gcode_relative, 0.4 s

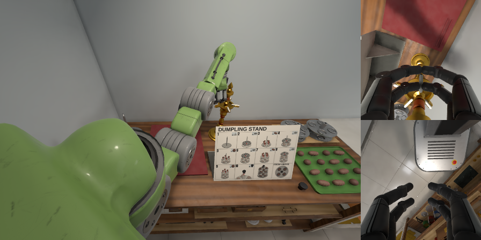R 193 -177 710, 0 0 -100, 0 100 0, 29, tips 18 -23 147, 18 23 146, -18 23 146, -18 -23 147. L 652 438 1102, -1 0 -100, 32 95 0, 0, tips 18 7 130, 18 -5 130, -18 -8 130, -18 9 130. Base. Head 50 42. Camera 87 64 1552, 48 57 -67, 77 -64 0

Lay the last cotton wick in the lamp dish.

T2 G91 G1 X3.5 Y-2.8 Z-1.4 A0.1 B0.0 C-0.4 S0.2
